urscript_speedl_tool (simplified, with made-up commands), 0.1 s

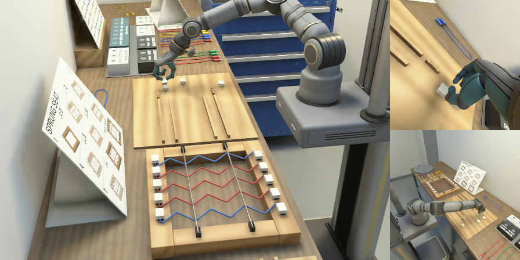R -126 697 1538, 0 100 0, -99 0 -12, 2, tips 15 29 91, 15 50 92, 5 37 62. Base. Camera 743, -1 51 86, 100 2 0

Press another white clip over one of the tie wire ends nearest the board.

speedl(in_tool([0.000, 0.000, 0.000, 0.00, 0.00, 0.00]), a=5)
rq_move(250)
set_thumb([0.000, 0.000, 0.000])
set_index([0.000, 0.000, 0.000])
set_middle([0.000, 0.000, 0.000])
set_base([0.000, 0.000, 0.00])
